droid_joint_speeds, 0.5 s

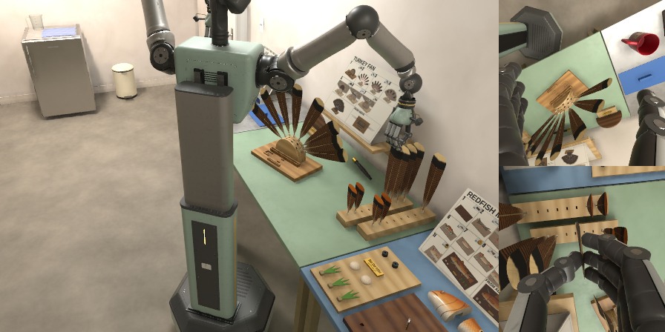R joints 22 137 -69 106 -53 28 -50, 107 -696 373, -17 -2 -99, -61 79 9, 0, tips 0 -7 145, 23 9 146, 0 8 147, -23 8 146. L joints 151 30 -128 105 -76 48 -17, 478 199 563, 0 0 -100, 99 16 0, 126, tips 0 76 145, 23 -74 147, 0 -74 147, -23 -74 147. Torso joints 943. Base. Camera -1320 -554 1120, 80 25 -54, 31 -95 1

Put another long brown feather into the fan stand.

[0.19, 0.02, 0.38, 0.51, -0.27, -0.10, 0.43, 1.00, 0.000, 0.000, 0.000, 0.000, -0.002, -0.001, 0.000, -0.003, -0.001, 0.000, 0.000, 0.000, 0.00, 0.00, 0.00, 0.01, 0.00, 0.00, 0.01, 0.00, 0.000, 0.000, 0.000, 0.000, 0.000, 0.000, 0.000, 0.000, 0.000, 0.000, 0.000, 0.000, 0.001, 0.000, 0.000, 0.000]
